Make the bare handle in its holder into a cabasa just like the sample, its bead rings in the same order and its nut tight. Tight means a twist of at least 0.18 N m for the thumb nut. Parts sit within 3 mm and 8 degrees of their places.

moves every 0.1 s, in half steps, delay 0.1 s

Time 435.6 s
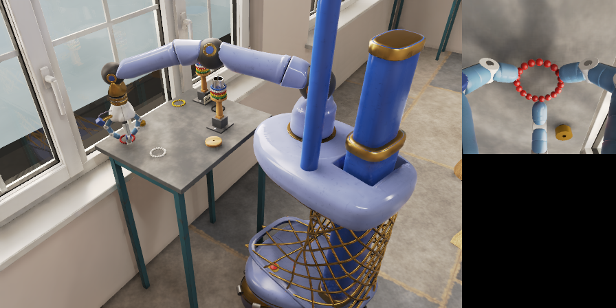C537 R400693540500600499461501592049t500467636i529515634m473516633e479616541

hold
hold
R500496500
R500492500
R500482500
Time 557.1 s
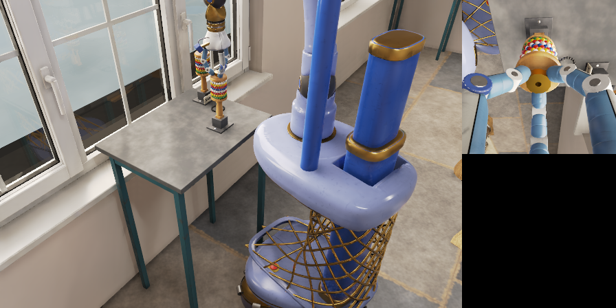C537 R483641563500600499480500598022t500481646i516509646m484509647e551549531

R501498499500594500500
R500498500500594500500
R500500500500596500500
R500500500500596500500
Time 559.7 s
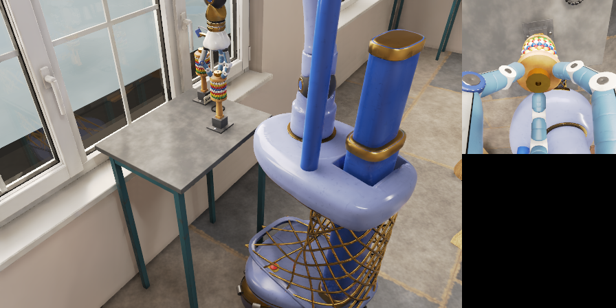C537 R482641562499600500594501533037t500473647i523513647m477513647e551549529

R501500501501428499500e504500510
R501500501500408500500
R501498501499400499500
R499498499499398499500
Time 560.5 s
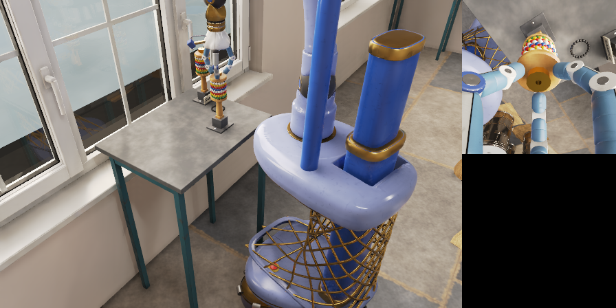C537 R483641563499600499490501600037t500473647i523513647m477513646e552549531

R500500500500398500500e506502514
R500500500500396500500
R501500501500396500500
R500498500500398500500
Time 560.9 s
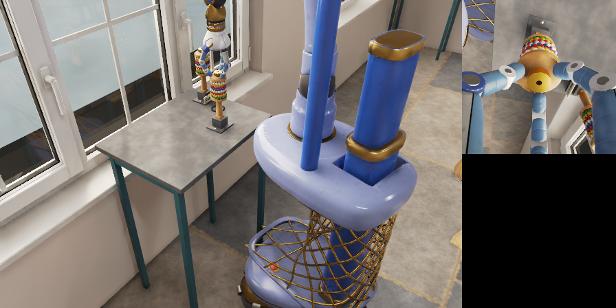C537 R483641563500600499417500556037t500473647i523513647m477513646e553550533

R500498500500398500500
R500500500500396500500e514506537
R500500497500396500500
R501500499500398500500
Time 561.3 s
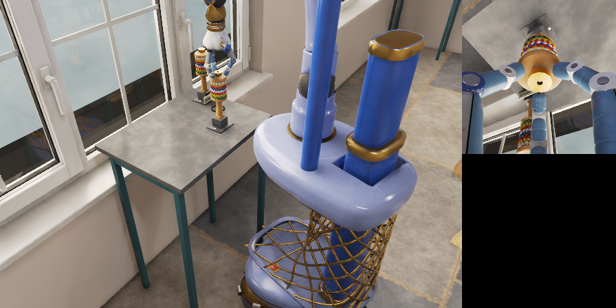C537 R483641563500600499402500480037t500473647i523513647m477513646e556551540

R501500499501398499500
R500500500501398499500e521524572
R500500500500398500500
R500500500500396500500
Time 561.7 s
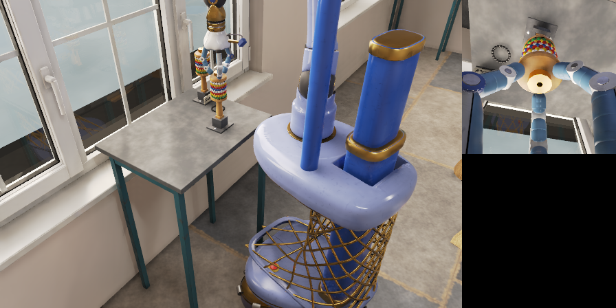C537 R482641563501600500436501423037t500473647i523513647m477513646e560556555

R500500500500398500500
R499500499500402500500
R500500500500420500500
R500500500500442500500
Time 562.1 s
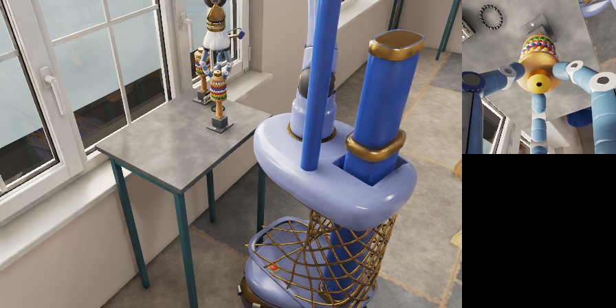C537 R482641563500600500506500400037t500473647i523513647m477513646e563563568

R501500499500468500500
hold
hold
Rt500502499i498499499m502499500
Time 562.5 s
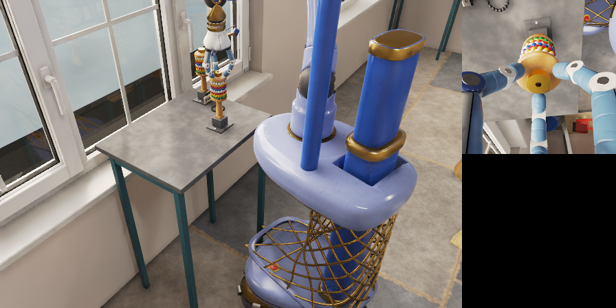C537 R482641563500600501527500404037t500473647i523513647m477513646e563565571

Rt500504499i495497498m503498499
Rt500503500i497499500m501499501
Rt500504500i496498500m503498500
Rt500504501i497498501m503498501
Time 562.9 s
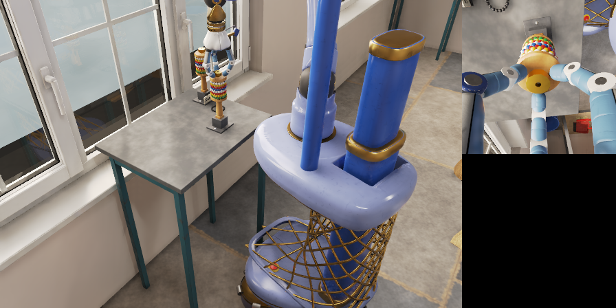C537 R482641563500600501526500403031t500477647i520511647m479512647e563565571

Rt500505500i496498500m504498500
Rt500505500i496497500m504498500
Rt500501500i495497500m502499500
Rt500504498i496498498m505497498
Rt500509496i490494495m511494495
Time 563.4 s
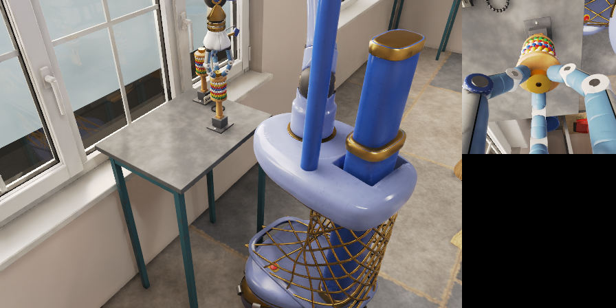C537 R482641563500600501526500403022t500481647i516509646m482510647e563565571

Rt500513494i486492491m515491492
Rt500510496i489494494m512493494
Ri489494494
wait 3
R501500501500518500500
R501500501500540500500
R500500500500562500500
R501500501499576499500
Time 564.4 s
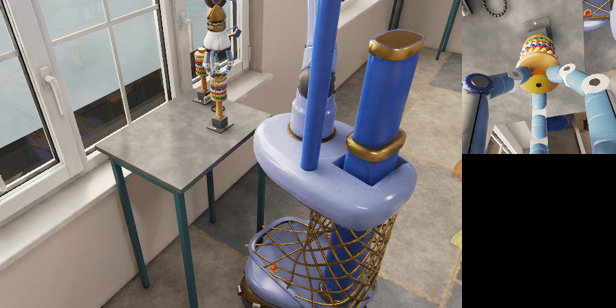C537 R482641563500600501506501400022t500481647i516509646m483511646e563562566

R501500501500568500500t500510496i487494494m511491494
R499500501500550500500t500511495i486493492m513490493
R500500500500526500500i485493492
hold
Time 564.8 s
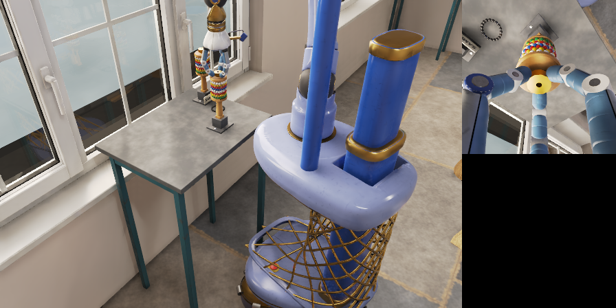C537 R482641563501600500462500408022t500482646i516509646m483511646e561557558

Rt500511495m514489492
Rt500513494i483492491m515488491
hold
hold
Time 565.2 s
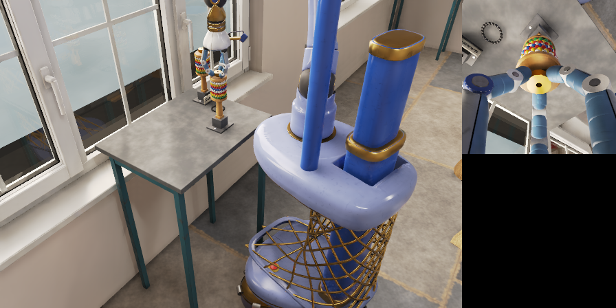C537 R483641563500600500461500408022t500482646i516509646m483510646e561557558

hold
hold
R500502500
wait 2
R500500500500520500500
R501502501500540500500
R501502501500562500500
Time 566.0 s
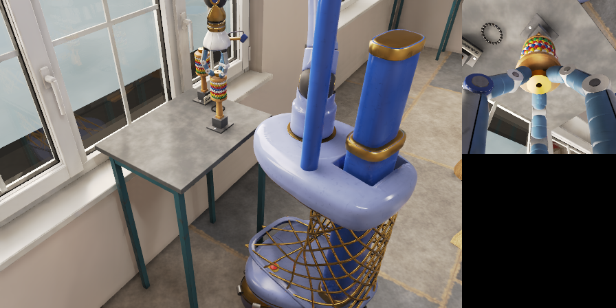C537 R483642563500600500452500412021t500482646i516509646m483510646e561556555

R501500501499576499500
R500500500500568500500
R500502500500550500500
R501502499500528500500
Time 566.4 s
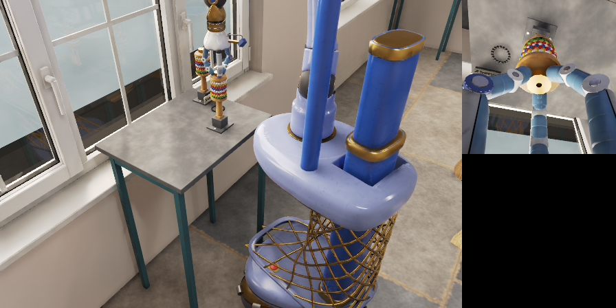C537 R483642563501600500417500445021t500482646i516508646m483511646e558552546

hold
R501500501i483493491m513487491
hold
R501502501500502500500t500515493i479492489m516485490
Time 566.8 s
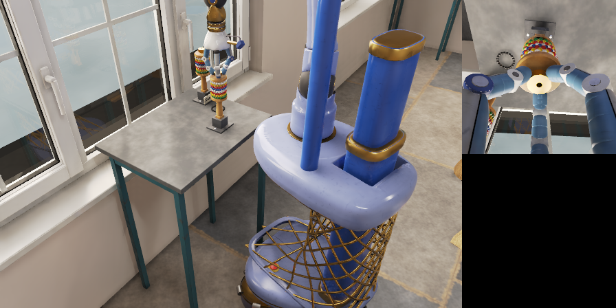C537 R483642563501600500413500451021t500482646i516508646m484511646e558552545

R501500501500510500500t500520490i473489484m522482485
R501500501500520500500t500520489i473488483m522481484
R499500501500532500500
R500498500500540500500i472488482
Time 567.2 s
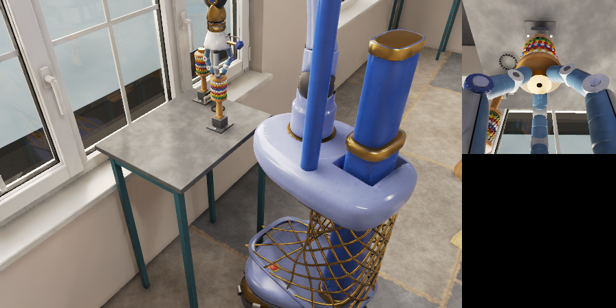C537 R483642563501600499407500464021t500482646i516509646m484511646e557551542

R500498500500536500500
R500500500500526500500
R499498501500514500500
R501498501500506500500
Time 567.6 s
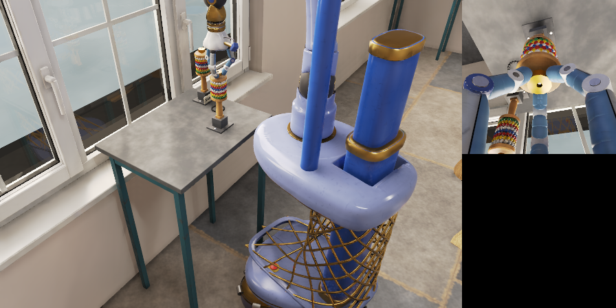C537 R483642563501600499401501483021t500482646i516508646m484511646e555551539

hold
hold
R500500500500510500500
R500500500500522500500
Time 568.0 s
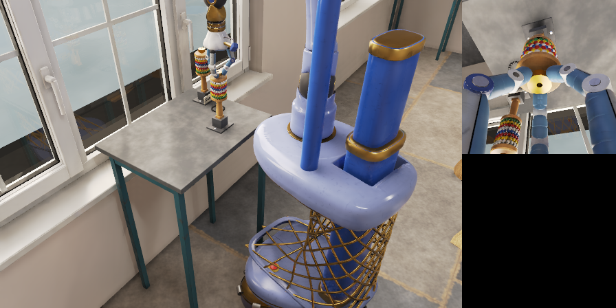C537 R483642563500600499401500489021t500482646i516508646m484511646e555550539

R500498500500534500500i472489482m522480483
R501498501500540500500
R501500501500536500500i471491482m521478483
R501500501500528500500
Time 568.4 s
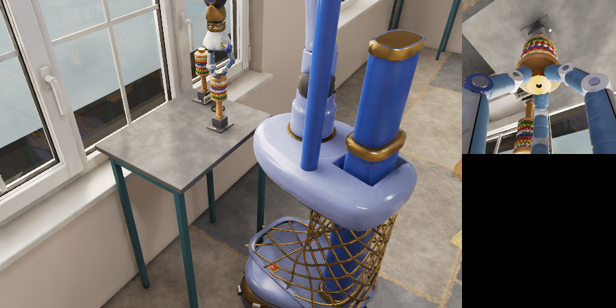C537 R483642563500600499401500512020t500482646i516505645m485513646e554550536

R500498500500516500500i471495483m520475483
hold
Ri471496484m519473483
hold
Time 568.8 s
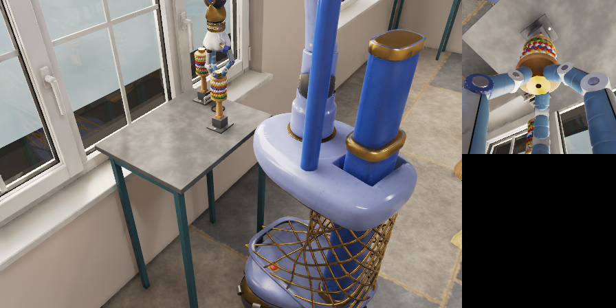C537 R483642563500600499402500518020t500482646i516505645m484513646e554550535

R501500501500502500500i471497484m519472483
R501500501500512500500
R501498501500522500500
R500498500500532500500t501520489i471498484m519472482
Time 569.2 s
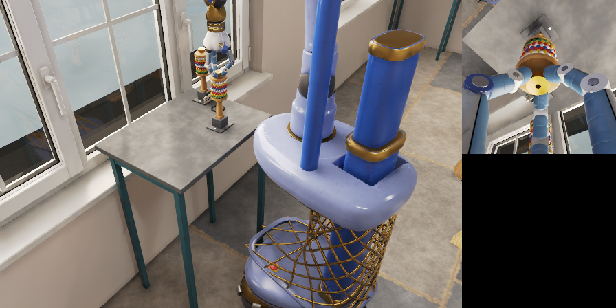C537 R483642563500600499403500526020t500482646i515506645m483513646e553550534

R500498500500542500500
R501498501500538500500
R500500500500528500500
R500500500500516500500t501520489i472499485m520472481
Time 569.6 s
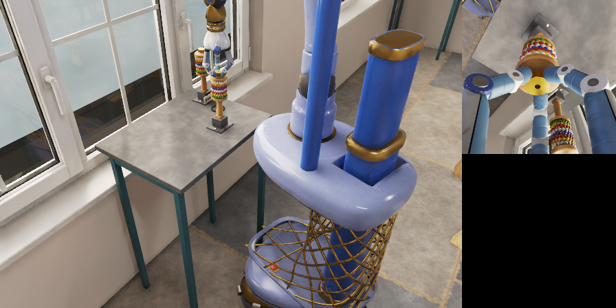C537 R483642563500600500413500549020t500482646i514506645m482512647e553549533

R501498501
hold
Rt501520489i473500486m520471481
hold
R500500500499508501500
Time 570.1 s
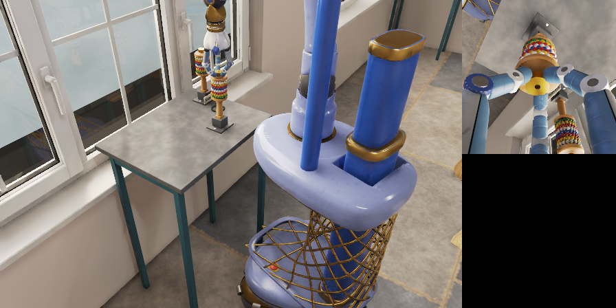C537 R483642563500600500414500551020t500482646i514506645m482512647e552549533

R499500499499514501500t501520489i473501486m520470480
R499500499500522500500
R500500500500526500500
R501500501500524500500
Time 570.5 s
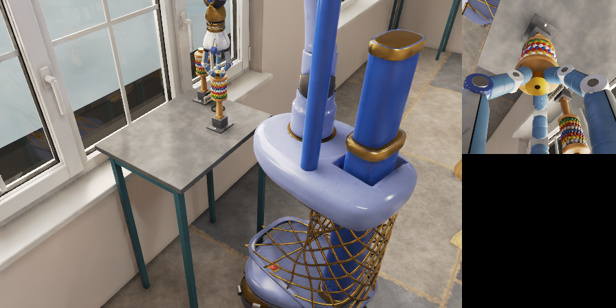C537 R483642563500600500420500560020t500482646i514507645m482512647e552549532

R501500501500518500500
R501498501500510500500i478489486m526485483
Rt500510496i483480487m519509496
Rt500511494i486481488
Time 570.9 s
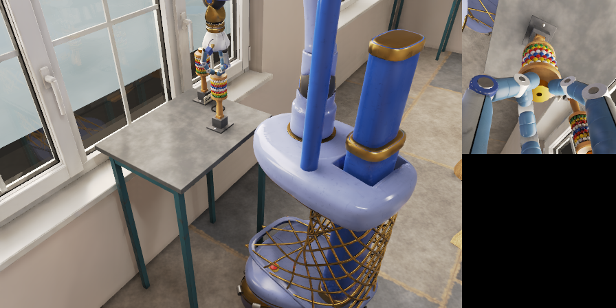C537 R482642562500600499426500568013t500492641i503518643m489487636e552549532

Ri485482488
Rt500508495i486487491m513502495
Rt500502499i495495498m505501499
Rt500499500i500501500m499500500
Rt500498500i501501499
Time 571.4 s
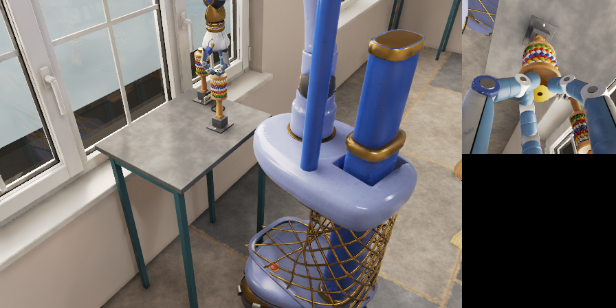C537 R482641562500600499427500568012t500492642i505517644m489488638e552549532

Rt500498500i501501499m499502500
Rt500498500i500501499m499503500
Rt500494501i504501500m495506502
Rt500483503i514500501m488512506
